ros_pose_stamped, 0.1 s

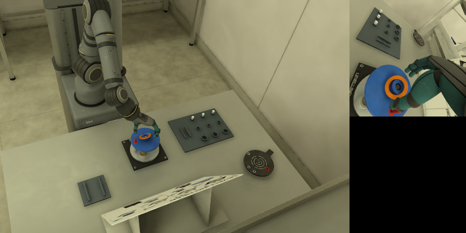R 391 129 122, 3 -1 -100, 49 87 1, 62, tips 12 2 105, 20 77 106, 6 77 105. Base. Camera 1074 -185 1085, -56 36 -75, 42 90 12
pose: {position: {x: 0.3912, y: 0.1291, z: 0.1222}, orientation: {x: 0.251, y: 0.968, z: 0.001, w: 0.017}}
gripper: {position: 0.0622}
thumb: {thumb_x: 0.0123, thumb_y: 0.0018, thumb_z: 0.1047}
index: {index_x: 0.0200, index_y: 0.0766, index_z: 0.1056}
middle: {middle_x: 0.0056, middle_y: 0.0765, middle_z: 0.1055}
base: {forward: 0.0000, left: 0.0000, turn_left: 0.000}

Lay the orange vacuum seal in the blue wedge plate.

pose: {position: {x: 0.3908, y: 0.1302, z: 0.1251}, orientation: {x: 0.251, y: 0.968, z: 0.001, w: 0.016}}
gripper: {position: 0.0620}
thumb: {thumb_x: 0.0124, thumb_y: 0.0019, thumb_z: 0.1047}
index: {index_x: 0.0200, index_y: 0.0768, index_z: 0.1055}
middle: {middle_x: 0.0055, middle_y: 0.0767, middle_z: 0.1055}
base: {forward: 0.0000, left: -0.0001, turn_left: 0.000}
